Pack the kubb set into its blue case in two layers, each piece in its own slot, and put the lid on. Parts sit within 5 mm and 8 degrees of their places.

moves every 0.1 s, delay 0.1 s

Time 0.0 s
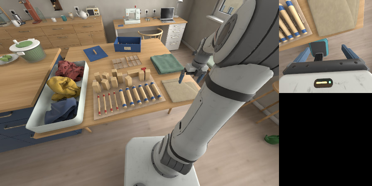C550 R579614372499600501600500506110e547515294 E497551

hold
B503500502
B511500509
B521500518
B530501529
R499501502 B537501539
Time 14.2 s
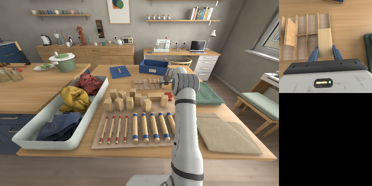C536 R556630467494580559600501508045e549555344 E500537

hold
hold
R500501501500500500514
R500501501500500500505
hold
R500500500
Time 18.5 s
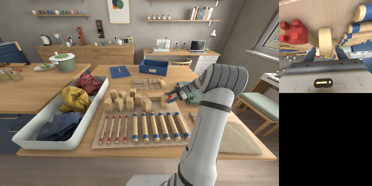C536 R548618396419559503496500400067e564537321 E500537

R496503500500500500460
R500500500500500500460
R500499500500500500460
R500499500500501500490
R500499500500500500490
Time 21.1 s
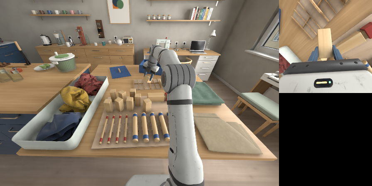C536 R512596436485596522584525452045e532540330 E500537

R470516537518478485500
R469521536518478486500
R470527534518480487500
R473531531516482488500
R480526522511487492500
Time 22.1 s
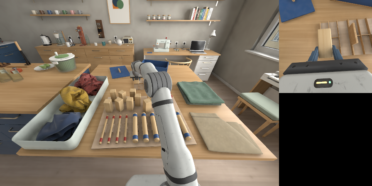C536 R489614462495581559600500508045e518551339 E500537

hold
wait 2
R500512498
R499524497500500501500
R499529498
R500526499
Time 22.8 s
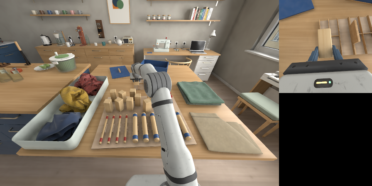C536 R489620461495581559600501508045e518552339 E500537

R500519499
R500512500
R500507501
R499507504
R499506505
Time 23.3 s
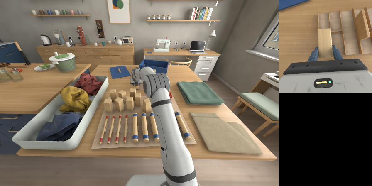C536 R489629461494582557600501508045e517555342 E500537

R500506504
hold
hold
hold
R500494503
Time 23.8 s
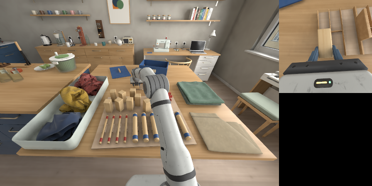C536 R489630461494583555600502509045e517556343 E500537

R500483502
R500474499
R501469497
R501475498
R500481499500501500500
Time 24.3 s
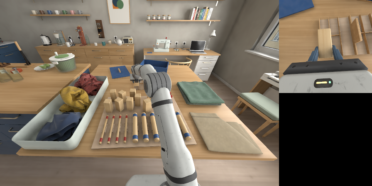C536 R489619461494581559600501508045e518552340 E500537

R500489499
R500495499
hold
hold
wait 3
R499511500
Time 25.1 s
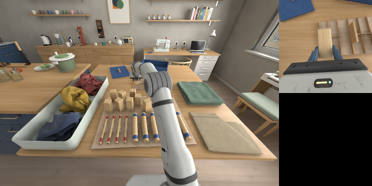C536 R489615461495581559600501508045e518551338 E500537

R499522500
R499528500
R500525500
R500518500
R500512500
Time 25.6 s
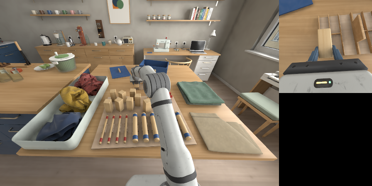C536 R489626461495581559600501508045e517553341 E500537

R500507501
R500507504
R500506505
R500506504
R500506503505500500500
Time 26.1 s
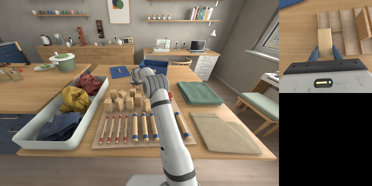C536 R489629461494583555600501508045e517556343 E500537

hold
hold
hold
R500495503
R500484502
R501475499
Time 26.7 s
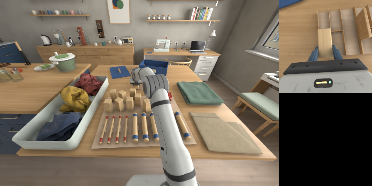C536 R489629462494582556600502508045e517556342 E500537

R501471498
R501476498
R500482499
R500488499
hold
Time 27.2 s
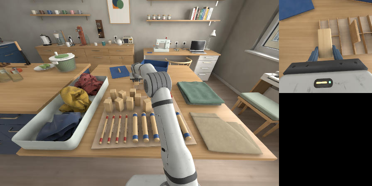C536 R489617461494581559600501508045e518551339 E500537

R500499500
hold
hold
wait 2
R499510499
R499521499
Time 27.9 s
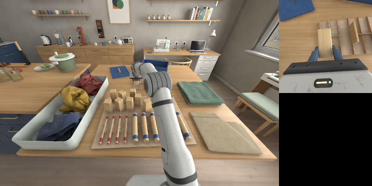C536 R489616461494581559600501508045e518551339 E500537

R499526500
R500523500
R500517500
R500512500
R500508501
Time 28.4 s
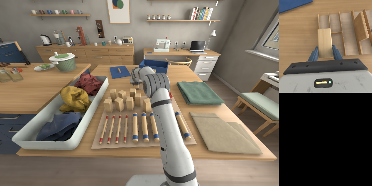C536 R489628461494581558600501508045e517554341 E500537

R500507504
R500506505
R500507504
hold
hold
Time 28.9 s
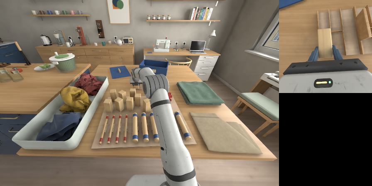C536 R488630461494583555600502508045e517556343 E500537

R500505504506500499500
hold
hold
R501503504504500500500
R501501505502501500500
R501500504501500499500
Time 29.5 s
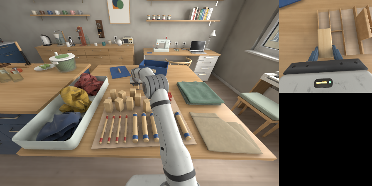C536 R488630461494584555600501508045e517557343 E500537

R500499502500500499500
R500499500498500500500
R500499500
hold
hold
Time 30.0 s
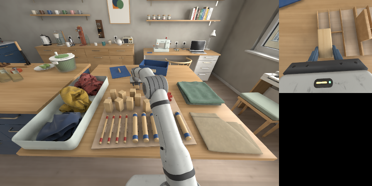C536 R489630462495584554600501508045e517558344 E500537

R500500500500500500514
R500500500500500500505
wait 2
R500490498499498499500
R501473496497495497500
R504458490493490494500
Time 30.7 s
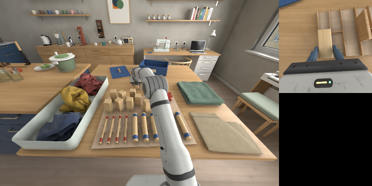C536 R489629462495585553600500509050e517558344 E500537

R507451481488482490500
R511454473485475489517
R515462466485472491500
R519472462486471495500
R519481459486470498500
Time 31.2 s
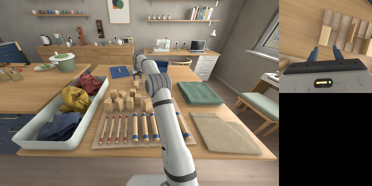C536 R493606451494594534589490544052e520553341 E500537

R519489459487469500500
R519494459489469502500
R519496459491469505500
R519498459492468508500
R519500460493469510500
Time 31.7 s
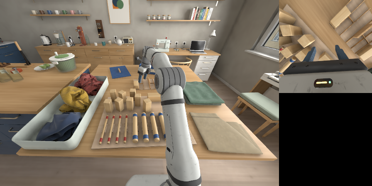C536 R503599430481598508551503586067e529543334 E500537

R519501460495469511500
R518500459498470513500
R519500458500471515500
R520501457502472517500
R520501455503472518500
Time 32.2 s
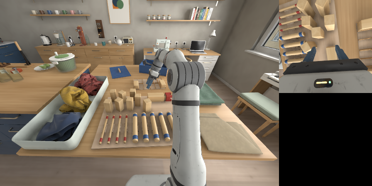C536 R514599409462591486494513599067e538535325 E500537

R518502459504477515500
R514503467503484511500
R509504478502490507500
R505503489501495504500
hold
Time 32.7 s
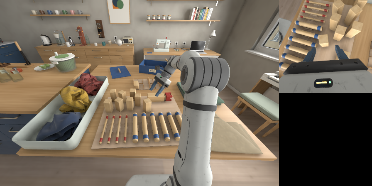C536 R522601390448582475458501591067e544530315 E500537

hold
hold
hold
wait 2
R495513497500499500500
R490527494
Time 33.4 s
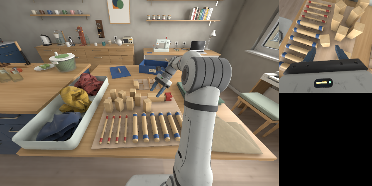C536 R523601389447581475456500590067e544530315 E500537

R486533493500499500500
R486530493500499500500
R488524493
R490517494500500500460
R493509496500500500460
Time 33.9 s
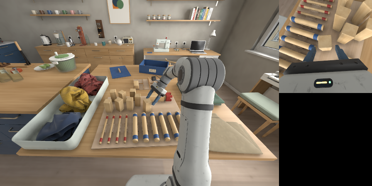C536 R516617385448581473455500589067e542530317 E500537

R497504499500500500460
R499501500500500500460
R500500500500500500460
R500500500500500500490
R500500500500500500490
R500500500500500500490
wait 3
R500482501503499498500
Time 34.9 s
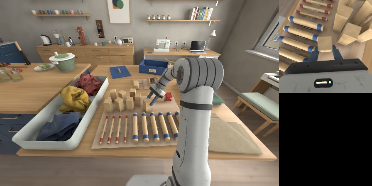C536 R515618385447581473455500589045e541531317 E500537

R500463505506497496500
R498451516511494492500
R494451531515492489500
R490460546518489487500
R487472557521487487500
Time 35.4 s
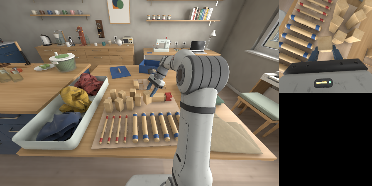C536 R513600392459589483447492585045e538527312 E500537

R485485565523486486500
R484493567525485485500
R484497566525484485500
R484499565525483485500
R484501565526483485500
